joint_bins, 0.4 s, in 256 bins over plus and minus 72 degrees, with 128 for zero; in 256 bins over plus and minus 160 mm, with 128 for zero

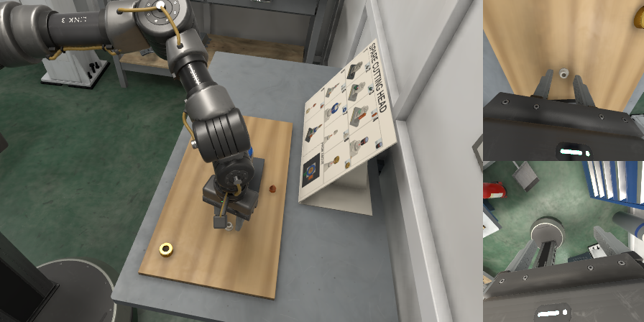R joints -33 138 46 113 -74 36 150, 454 -359 307, 0 0 -100, 0 -100 0, 110. L joints 100 24 -123 79 -64 15 -129, 601 264 46, -1 0 -100, -100 8 1, 40. Torso joints 768. Camera 741 -115 719, -20 63 -75, 94 35 5

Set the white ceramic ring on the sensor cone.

128 128 128 128 128 128 128 255 127 128 128 128 128 128 128 93 128
